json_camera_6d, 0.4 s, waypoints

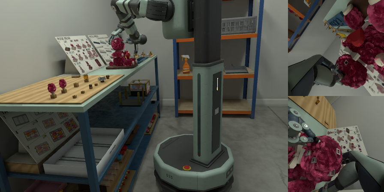R -221 -419 1683, -5 90 44, -83 21 -52, 81, tips 12 -10 103, 17 81 106, 4 89 105, -11 90 102. L -153 -410 1605, -96 -2 29, -29 29 -91, 0, tips 13 -34 103, 14 -44 104, 5 -37 58, -8 -35 51. Base. Camera 1026, -7 -96 -28
{"right": {"position": [-0.221, -0.419, 1.683], "rotation": [0.554, 0.392, -0.734, -0.831, 0.208, -0.516], "gripper": 0.081, "thumb": [0.012, -0.010, 0.103], "index": [0.017, 0.081, 0.106], "middle": [0.004, 0.089, 0.105], "ring": [-0.011, 0.090, 0.102]}, "left": {"position": [-0.153, -0.410, 1.605], "rotation": [0.065, 0.957, 0.284, -0.286, 0.290, -0.913], "gripper": 0.000, "thumb": [0.013, -0.034, 0.103], "index": [0.014, -0.044, 0.104], "middle": [0.005, -0.037, 0.058], "ring": [-0.008, -0.035, 0.051]}, "base": [0.000, 0.000, 0.000]}

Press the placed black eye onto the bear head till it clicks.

{"right": {"position": [-0.219, -0.418, 1.682], "rotation": [0.560, 0.389, -0.732, -0.827, 0.210, -0.521], "gripper": 0.080, "thumb": [0.013, -0.010, 0.103], "index": [0.020, 0.074, 0.107], "middle": [0.004, 0.089, 0.105], "ring": [-0.011, 0.090, 0.102]}, "left": {"position": [-0.154, -0.410, 1.605], "rotation": [0.065, 0.957, 0.284, -0.286, 0.290, -0.913], "gripper": 0.000, "thumb": [0.013, -0.036, 0.102], "index": [0.015, -0.041, 0.103], "middle": [0.005, -0.037, 0.059], "ring": [-0.008, -0.035, 0.051]}, "base": [0.000, 0.000, 0.000]}
